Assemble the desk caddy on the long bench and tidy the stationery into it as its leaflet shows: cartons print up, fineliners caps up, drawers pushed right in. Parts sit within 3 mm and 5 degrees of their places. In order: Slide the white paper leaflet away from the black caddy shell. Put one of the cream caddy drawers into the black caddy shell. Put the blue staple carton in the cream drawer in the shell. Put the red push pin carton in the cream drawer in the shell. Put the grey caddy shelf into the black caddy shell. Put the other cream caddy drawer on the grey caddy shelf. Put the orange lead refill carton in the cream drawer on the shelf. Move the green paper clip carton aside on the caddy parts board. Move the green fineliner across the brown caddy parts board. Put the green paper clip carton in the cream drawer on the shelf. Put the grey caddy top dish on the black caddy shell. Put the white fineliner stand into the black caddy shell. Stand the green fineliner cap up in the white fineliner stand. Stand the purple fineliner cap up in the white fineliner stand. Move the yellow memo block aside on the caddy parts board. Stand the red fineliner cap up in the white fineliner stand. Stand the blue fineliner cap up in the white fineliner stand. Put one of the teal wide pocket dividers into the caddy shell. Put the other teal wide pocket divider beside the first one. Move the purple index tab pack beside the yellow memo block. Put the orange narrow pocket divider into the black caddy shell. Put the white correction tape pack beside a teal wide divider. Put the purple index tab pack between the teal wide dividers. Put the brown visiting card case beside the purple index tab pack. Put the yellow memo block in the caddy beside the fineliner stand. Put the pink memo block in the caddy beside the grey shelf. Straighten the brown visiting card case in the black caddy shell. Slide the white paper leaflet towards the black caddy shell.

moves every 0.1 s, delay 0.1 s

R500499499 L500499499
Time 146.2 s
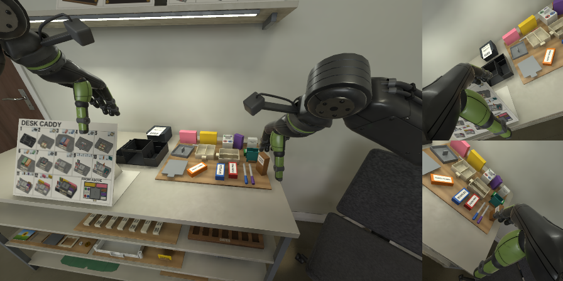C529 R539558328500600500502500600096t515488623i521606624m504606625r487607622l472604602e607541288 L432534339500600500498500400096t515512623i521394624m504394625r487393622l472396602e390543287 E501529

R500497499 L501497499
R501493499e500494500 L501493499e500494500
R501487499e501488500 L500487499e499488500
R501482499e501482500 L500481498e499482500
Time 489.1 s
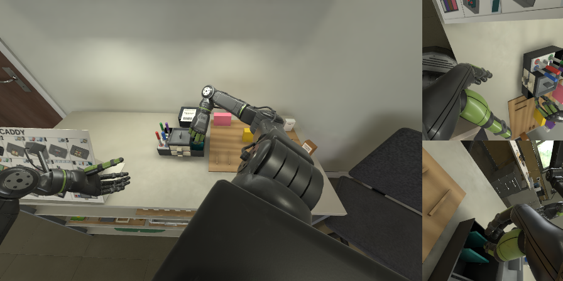C547 R485631374464593495491491401010t516534624i524559625m507560625r490541563l478540557e549585346 L426609318584520551528404492096t515512623i521394624m504394625r487393622l472396602e402586215 E442547

R500494498
hold
Rr500499501l501499501
hold
hold
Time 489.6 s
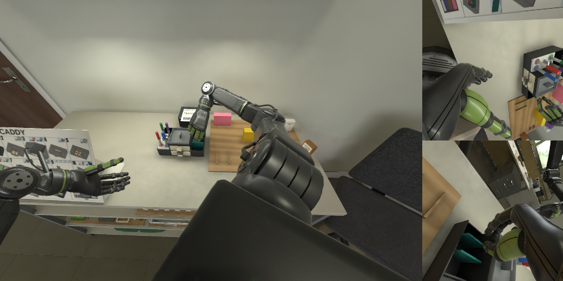C547 R484628373464593495491491401010t516534624i524559625m507560625r490540566l479539560e549584346 L426609318584520551528404492096t515512623i521394624m504394625r487393622l472396602e402586215 E442547

hold
R501499497
hold
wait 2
R505498500500506501500t499487500i500513500m500513500
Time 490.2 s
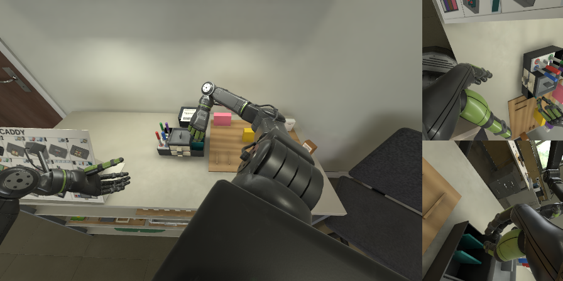C547 R485628373464593495491491401010t516534624i524559625m507560625r490540566l479539560e550584346 L426609318584520551528404492096t515512623i521394624m504394625r487393622l472396602e401586215 E442547

R510497501500513502500t499486500i500514500e523489496
R513496502500516503500e531479495
R513496502500518504500t500495500e531479493
R512496502500519504500e528491488
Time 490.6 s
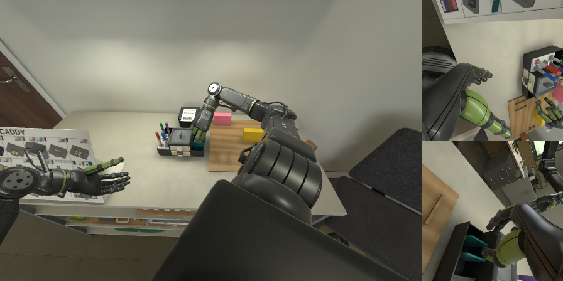C547 R488628374461592500476490403035t515522624i524572625m507572625r490540566l479539560e559579345 L426609318584520551528404492096t515512623i521394624m504394625r487393622l472396602e402586215 E442547

R512495502500520504500e525510481
R514496502500521504500e524520476
R517496504499523504500
R519495505499526506500
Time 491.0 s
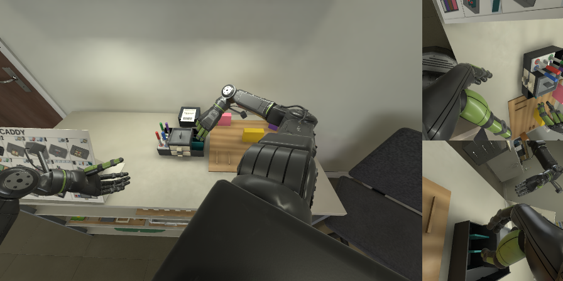C547 R493626376458590513449488415038t515520624i524573625m507573625r490540566l479539560e571580337 L426609318584520551528404492096t515512623i521394624m504394625r487393622l472396602e401586215 E442547

R520494505498528507500
R522495505497529507500
R522496506496529508500
R521496506496528509500e514516464
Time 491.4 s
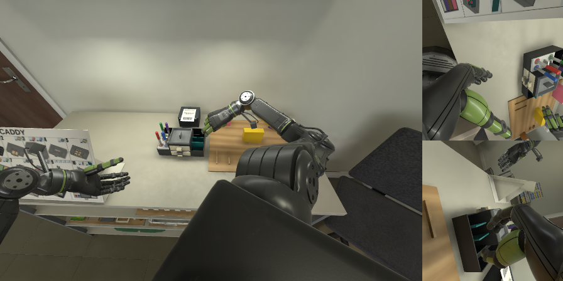C547 R502624379458586528420479444038t515520624i524573625m507573625r490540566l479539560e580591321 L426609318584520551528404492096t515512623i521394624m504394625r487393622l472396602e401586215 E442547

R521495506496529509500
R521495505496529508500
R521496504495528508500
R521497505495528509500
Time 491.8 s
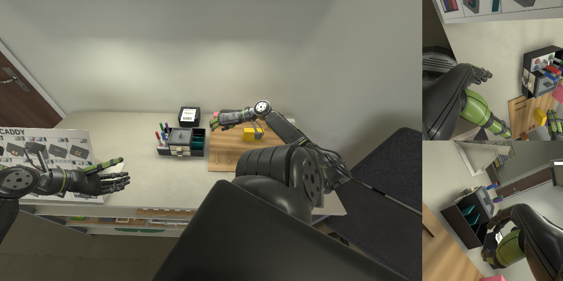C547 R511623383462583540408465485038t515520624i524573625m507573625r490540566l479539560e585597305 L426609319584520551528404492096t515512623i521394624m504394625r487393622l472396602e401586215 E442547

R522498506494528508500e507502473
R523499507493528508500e508497477
R523499507492527507500e507496481
R524498508491527507500e502502484
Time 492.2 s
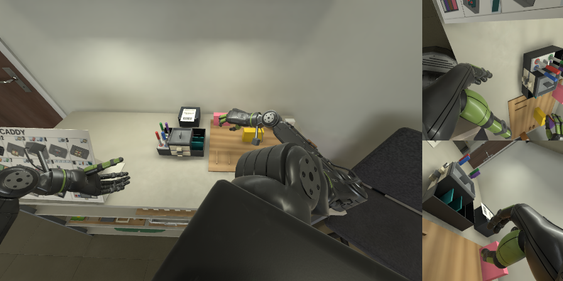C547 R522622387470583547416454528038t515520624i524573625m507573625r490540566l479539560e588599292 L426609319584520551528404492096t515512623i521394624m504394625r487393622l472396602e401586215 E442547

R526498510491528508500e492514486
R528499511491528508500e486520489
R528499511490528508500e483521493
R529499510490528508500e480523497
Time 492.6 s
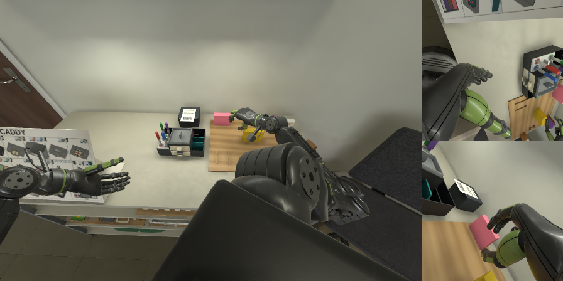C547 R533622391480587545442452566038t515520624i524573625m507573625r490540566l479539560e586603286 L426609319584520551528404492096t515512623i521394624m504394625r487393622l472396602e401586215 E442547

R531499509491528509500e477523500
R532499510492528509500
R534498511492528509500
R536498513491527509500
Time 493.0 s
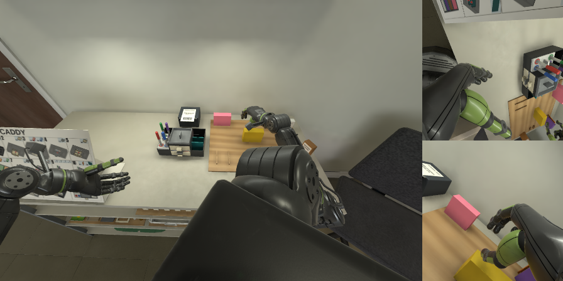C547 R547623396485590540482458589038t515520624i524573625m507573625r490540566l479539560e577613286 L426609319584520551528404492096t515512623i521394624m504394625r487393622l472396602e401586215 E442547

R540498515490527508500
R544498518488527505500
R547498519486526503500
R548499520484524500500
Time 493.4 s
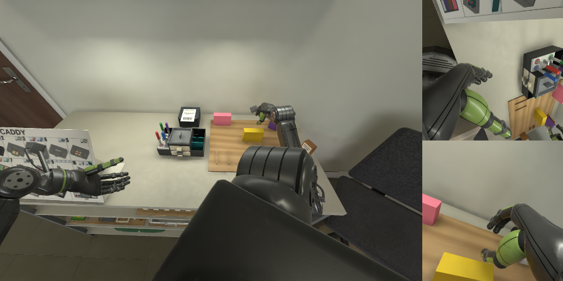C547 R565623403489594531525472593038t515520624i524573625m507573625r490540566l479539560e571615296 L426609319584520551528404492096t515512623i521394624m504394625r487393622l472396602e401586215 E442547

R546500520484520498500
R544498521485516497500
R538496518487512496500
R530495513490508496500
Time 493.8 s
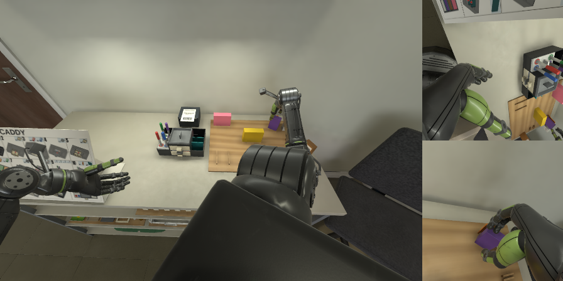C547 R588623412497600508554494584038t515520624i524573625m507573625r490540566l479539560e573602317 L426609319584520551528404492096t515512623i521394624m504394625r487393622l472396602e401586215 E442547

R519496507493504498500
R509497502497502499500
hold
R500498498500500499500
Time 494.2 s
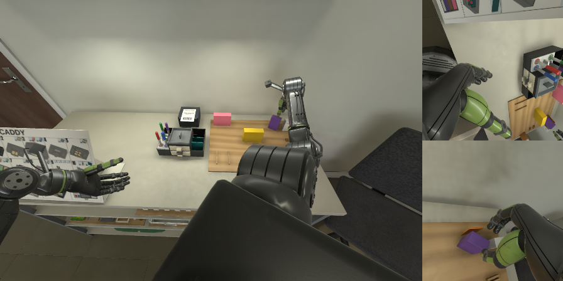C547 R595622415500600500559500580038t515520624i524573625m507573625r490540566l479539560e574597322 L426609318584520551528404492096t515512623i521394624m504394625r487393622l472396602e401586215 E442547

hold
R499504498
R499514497
R499520497
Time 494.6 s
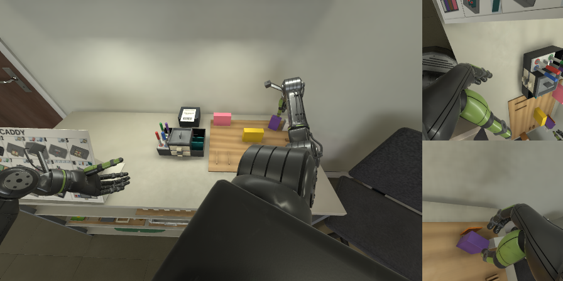C547 R595623415501600500560500580038t515520624i524573625m507573625r490540566l479539560e574597322 L426609318584520551528404492096t515512623i521394624m504394625r487393622l472396602e401586215 E442547

R499518497
R499511498
R500504498
hold
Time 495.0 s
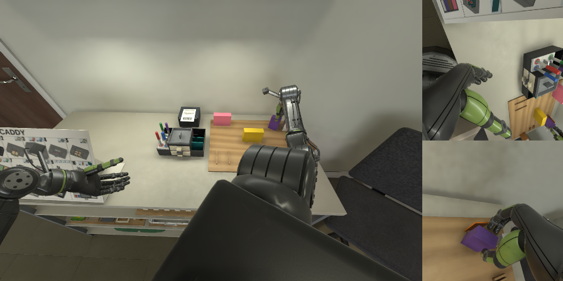C547 R594631414500600500560500580038t515520624i524573625m507573625r490540566l479539560e573600320 L426609318584520551528404492096t515512623i521394624m504394625r487393622l472396602e401586215 E442547

hold
Rt500504500i500495500m500496500
Rt500505500
R500499499i500495500
Rt500504500i499495500m500496500
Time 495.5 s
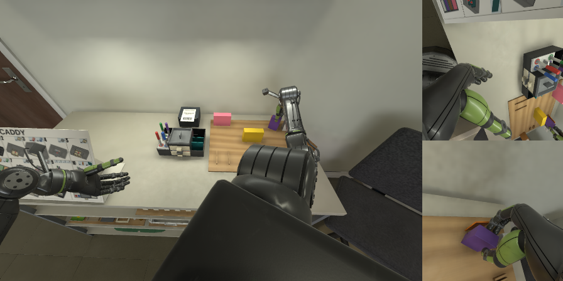C547 R594631414500600500560500580032t515523624i524570625m507570625r490540566l479539560e573601319 L426609318584520551528404492096t515512623i521394624m504394625r487393622l472396602e401586215 E442547

Rt500503500i500495500
Rt500503500i500495500m500496500
Rt500503500i500495500m500496500
Rt500499500i499500500m500496501
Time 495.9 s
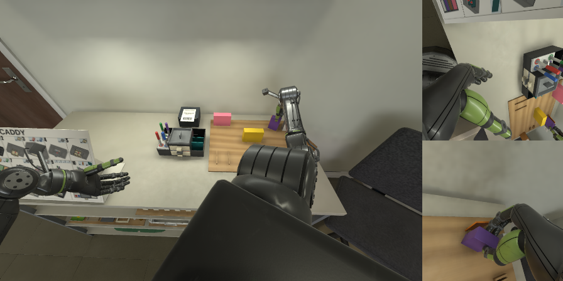C547 R594631414500600500560500580024t515527624i524565626m507566625r490540566l479539560e572601320 L426609318584520551528404492096t515512623i521394624m504394625r487393622l472396602e401586215 E442547

Rm500499500
Rt501507499i499496499m499499499r500500499l500500499
Rt501515497i499492498m499497498r500500497l500500498
Rt502519495i499490497m499494497l501500497
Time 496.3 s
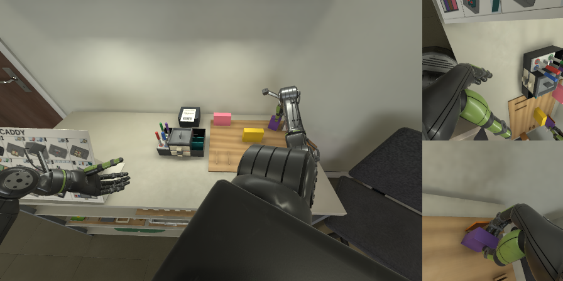C547 R594631414500600500559500580023t515526624i523564626m507564625r490540566l479539560e572601320 L426609318584520551528404492096t515512623i521394624m504394625r487393622l472396602e401586215 E442547

R500497498m500493497r500500497
R501490498i499489497m500492497r500500497l501501497
R501480498r500500497
R500473499r500500497l500500498e506489505
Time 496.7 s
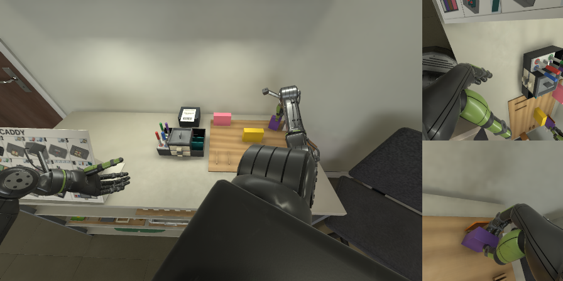C547 R595629414500600500560500580020t515529624i524563626m506564625r490540562l479539556e573600320 L426609318584520551528404492096t515512623i521394624m504394625r487393622l472396602e401586215 E442547

R500473500r500500497l500500498
R500482500
Rr500501498l500501498
hold
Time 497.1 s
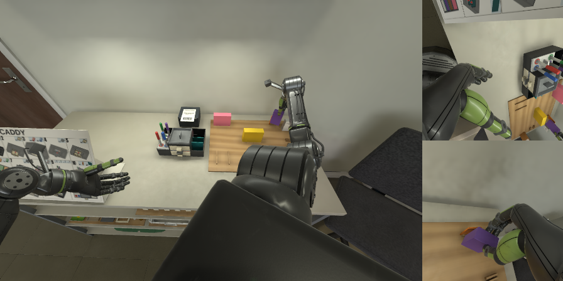C547 R594620414500600500560500580020t515528624i524563626m506564625r491540559l479540553e575597322 L426609318584520551528404492096t515512623i521394624m504394625r487393622l472396602e401586215 E442547

hold
R498498484500495500500r499501499l500501499
R495498468499489501500
R492500457499486502500
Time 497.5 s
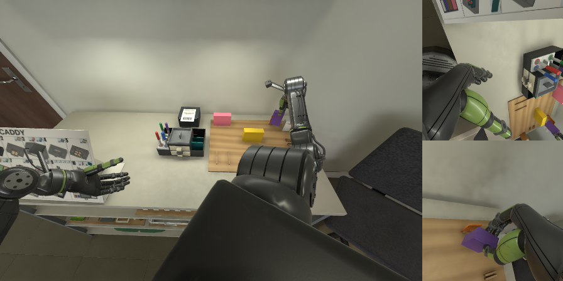C547 R594620410500600500555500583020t515528624i524563626m506564625r490541557l479541552e575598319 L426609318584520551528404492096t515512623i521394624m504394625r487393622l472396602e401586215 E442547

R490501452499484502500r500501499l500501499
R490504455499485502500
R492508463499488502500
R495517478499493501500
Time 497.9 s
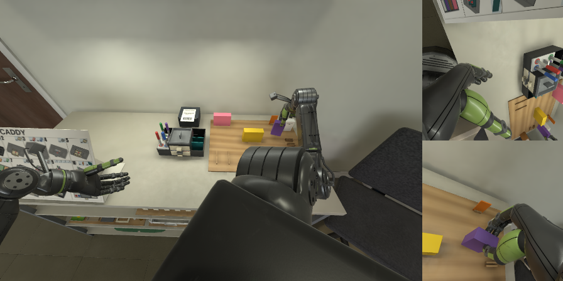C547 R589622391498600499536502593020t515528624i524563626m506564625r490542556l478542551e578607303 L426609319584520551528404492096t515512623i521394624m504394625r487393622l472396602e401586215 E442547

R498523493499497501500
R499520499
R500512499
R500505499
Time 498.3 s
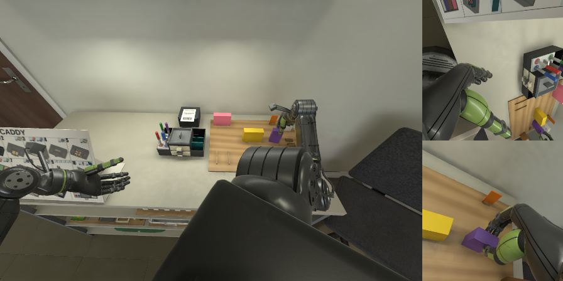C547 R588631388497600497531503595020t515528624i524563626m506564625r490542556l478542551e576611296 L426609319584520551528404492096t515512623i521394624m504394625r487393622l472396602e401586215 E442547

hold
hold
hold
hold
hold
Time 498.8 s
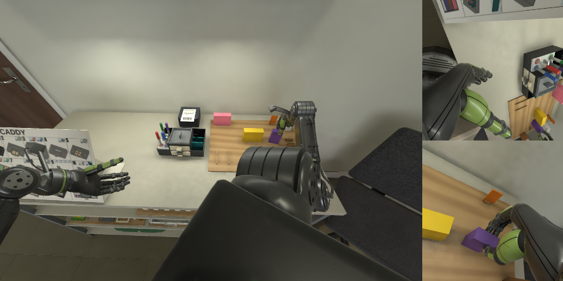C547 R588631388497600497531503595021t515528624i524563626m507564625r490542556l478542551e576611296 L426609319584520551528404492096t515512623i521394624m504394625r487393622l472396602e401586215 E442547

Rt501509498i499495498m500497499
Rt501500500i500499500m500499500
Rt500498500i500502500m500502500
Rt500496500i500504500m500504500
Rt500495500i500509500m500507500r500499502l500499501
Rr500497503l500500503
Rt500499500i500504500r500499506l500499503
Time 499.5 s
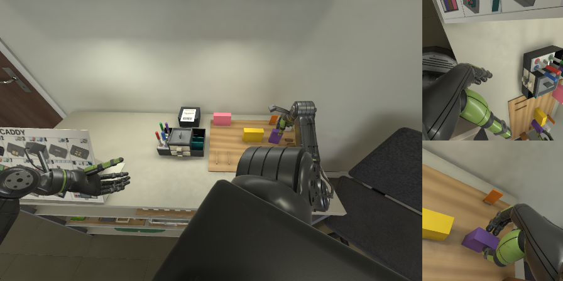C547 R588632388497600497531503595031t515523624i524569626m507569625r490541557l478541551e576611296 L426609319584520551528404492096t515512623i521394624m504394625r487393622l472396602e401586215 E442547

Rl501498506
R500494499r500499503
R500485499r500500502l500500503
R500478499r500500502l500500502
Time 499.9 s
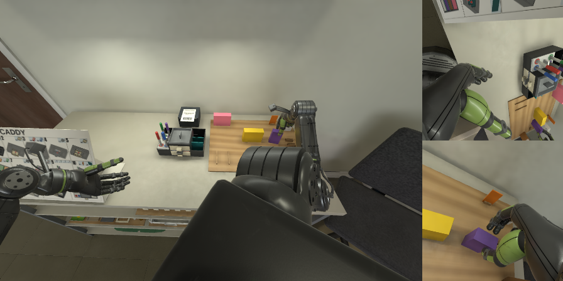C547 R588630388497600497531503595034t515523624i524571626m507571625r490540563l479539557e576611296 L426609319584520551528404492096t515512623i521394624m504394625r487393622l472396602e401586215 E442547

R501476499r500501503
R501480498r500500502
Rr500500502
R500497499
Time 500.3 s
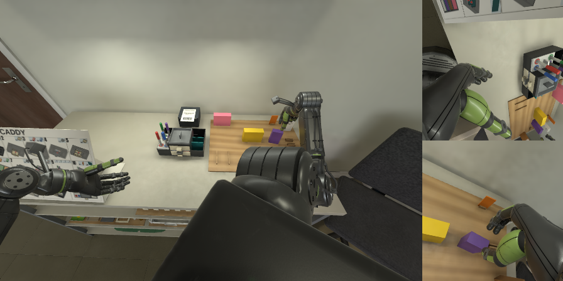C547 R589622388497600498531503595034t515523624i524571626m507571625r490540565l478540559e578608299 L426609319584520551528404492096t515512623i521394624m504394625r487393622l472396602e401586215 E442547

hold
hold
hold
R504500515501496499500t500505500i500494500m500496501
R507501533501492499500
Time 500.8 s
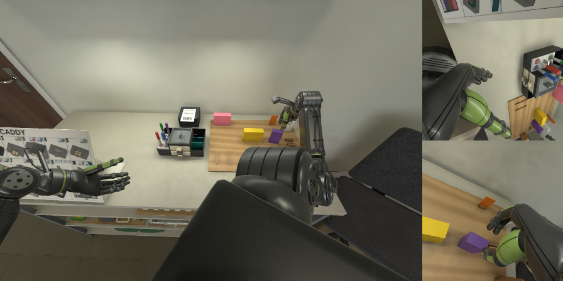C547 R589622389498600498531503595034t515523624i524571626m507571625r490540566l478540559e578608299 L426609319584520551528404492096t515512623i521394624m504394625r487393622l472396602e401586215 E442547

R508503546501489499500t500505500i500494500m500495500
R509505551502487499500t500505500i500496500m500494500
R509504549502488499500t501508498i499495498m500495498r500500499
R508501543502489499500t500502500i500498500m500497500r500500499
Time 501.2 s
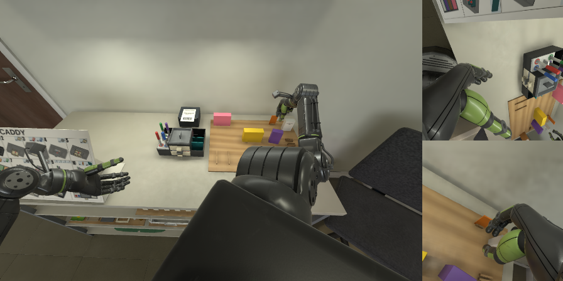C547 R593624409499600498514502599020t515529624i524564626m507564626r490540566l478540559e578600313 L426609319584520551528404492096t515512623i521394624m504394625r487393622l472396602e401586215 E442547

R506500533502491499500t501509497i499495498m499495498
R505500523502494499500t500497501i500502501m500501501r500500501
R503499512t500498501i500501501m500501501r500500501
Ri501503501m500502501
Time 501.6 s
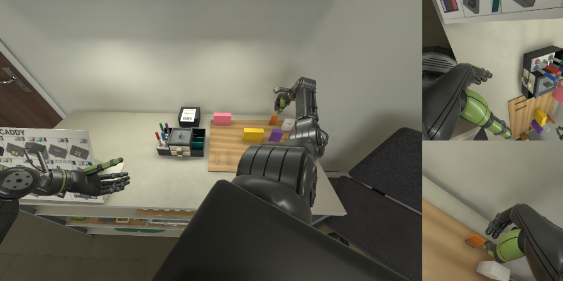C547 R595625423500600499502501600013t516534623i523561625m506562625r490540566l478540559e576589327 L426609318584520551528404492096t515512623i521394624m504394625r487393622l472396602e401586215 E442547

hold
hold
R500503500
R499508501
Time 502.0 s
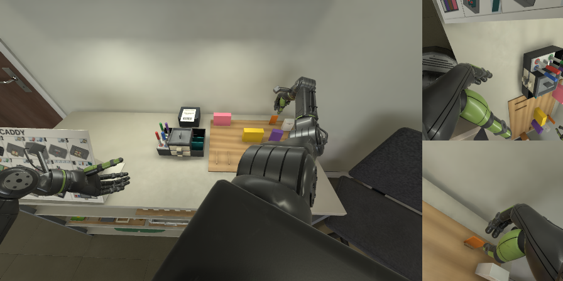C547 R595625423500600500502500600017t515531624i524563625m506563625r490540566l478540559e575588328 L426609318584520551528404492096t515512623i521394624m504394625r487393622l472396602e401586215 E442547

R498513501
R499518500501500500500
R500518499
R500514499
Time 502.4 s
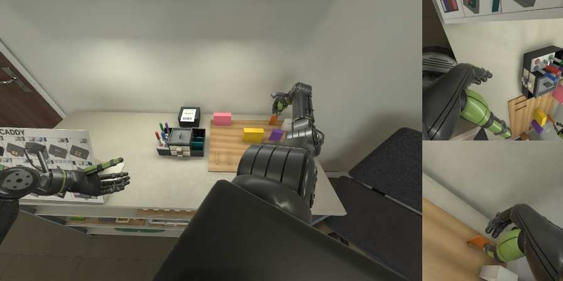C547 R595633424500600500502500600017t515531624i524563625m506563625r490540566l478540559e574589328 L426609318584520551528404492096t515512623i521394624m504394625r487393622l472396602e401586215 E442547

R499507499
hold
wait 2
Rt500506500i500495500m500495500
hold
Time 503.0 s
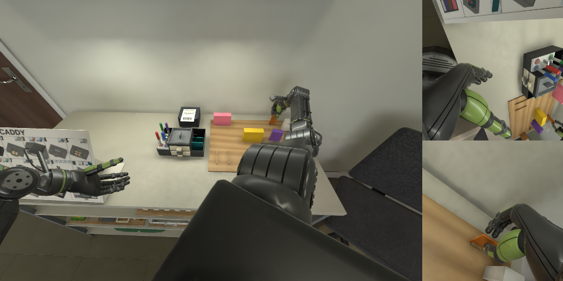C547 R595636424500600500502499600017t515531624i524563625m506563625r490540566l478540559e573591328 L426609318584520551528404492096t515512623i521394624m504394625r487393622l472396602e401586215 E442547

Rt500506500i500494500m500495500
Rt500505500i499494500m500495500
Rt500505500i500494500m500495500
Rt500505500i500494500m500495500
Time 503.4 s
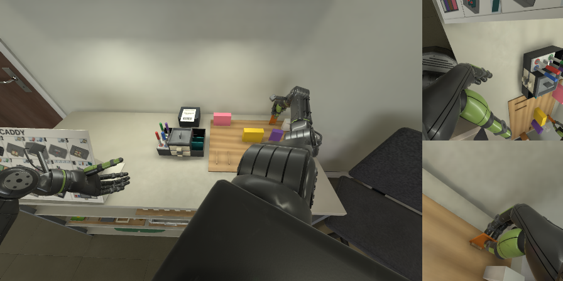C547 R595636424500600500502500600004t515538625i524557626m506557626r490540566l478540559e573591328 L426609318584520551528404492096t515512623i521394624m504394625r487393622l472396602e401586215 E442547

Rt500504498i499497499m500498499
Rt501513495i498494497m500495497r500500498l501500499
Rt502521491i497492496m499492495r500500497l501500497
Rt502522491i498490496m499491495
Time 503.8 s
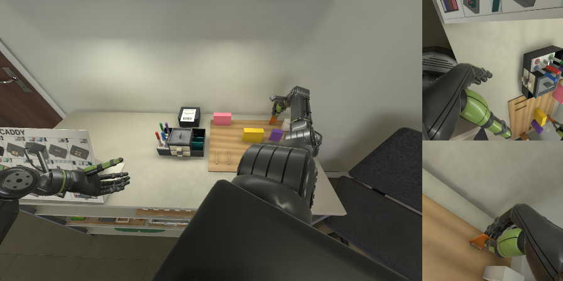C547 R595636424500600500502500600000t515539624i524554626m506554625r490540565l479540559e573591328 L426609318584520551528404492096t515512623i521394624m504394625r487393622l472396602e401586215 E442547

R500497498t502522491i498489496m499490495r500500497
R500488498r500500497l500500498
R500478499l500500498
R500472499r500500497l500500498
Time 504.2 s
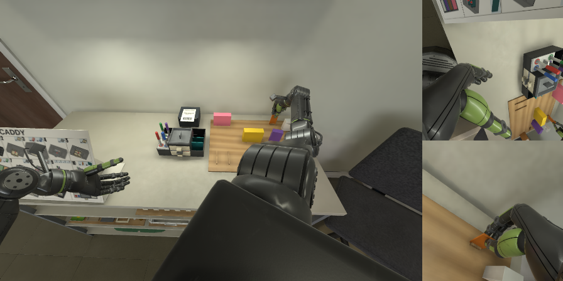C547 R595634424500600500502500600000t515540624i524553626m506554625r490540562l479540556e573590328 L426609318584520551528404492096t515512623i521394624m504394625r487393622l472396602e401586215 E442547

R499473499r500500497l500501498
R499483499
Rt503521491r500501498l500501498
hold
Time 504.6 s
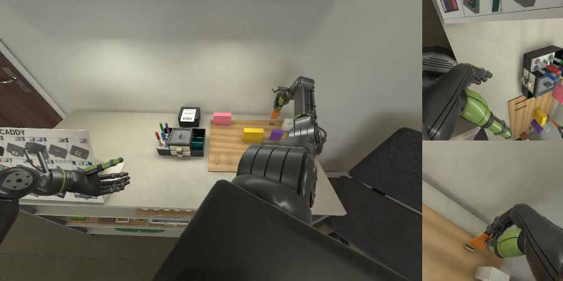C547 R595625425500600501502499600000t515540624i524553626m506554625r490540559l479540553e575588329 L426609318584520551528404492096t515512623i521394624m504394625r487393622l472396602e401586215 E442547

R500498499
Ri497489495r499501499l500501499
hold
R500498498
Rr500501499
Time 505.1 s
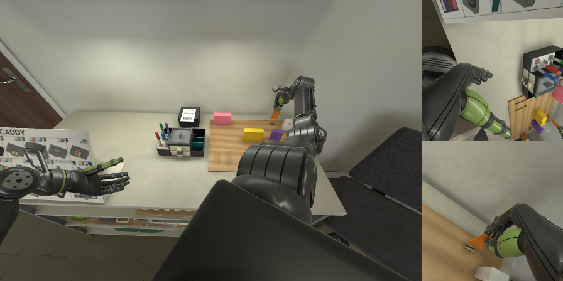C547 R595624425500600500502500600000t515540624i525553625m506554625r490542557l478542551e575587329 L426609318584520551528404492096t515512623i521394624m504394625r487393622l472396602e401586215 E442547

R500498498
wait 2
R484496495502495503500
R466493492504489507500e500513490
R451493489505483511500
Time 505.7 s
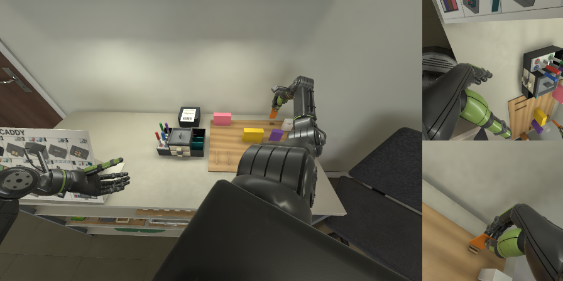C547 R589624424497600503497497600000t515540624i525553625m506554625r490542556l478542551e575589328 L426609318584520551528404492096t515512623i521394624m504394625r487393622l472396602e401586215 E442547

R442493487506480513500
R439493486506479513500
R439493485506479512500
R438491484505478510500
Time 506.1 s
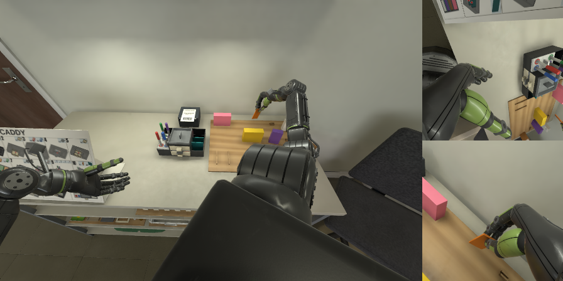C547 R564621419479597508469486594000t515540624i525553625m506554625r490542556l478542551e572598323 L426610318584520551528404492096t515512623i521394624m504394625r487393622l472396602e401586215 E442547

R436490482504478507500
R435490483504478504500
R435492484503479502500
R435491486502479501500
